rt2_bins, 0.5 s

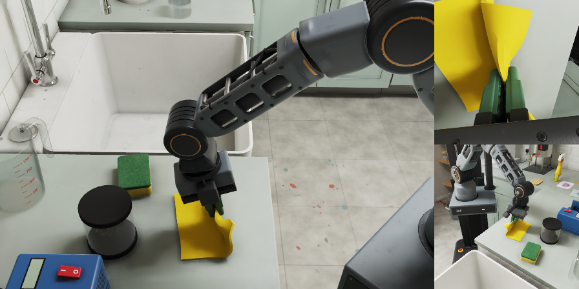R 413 271 55, -13 -18 -98, -58 -79 22, 4. Camera 6 667 709, 53 -52 -67, -70 -72 1

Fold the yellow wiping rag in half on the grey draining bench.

0 141 144 111 112 141 122 172
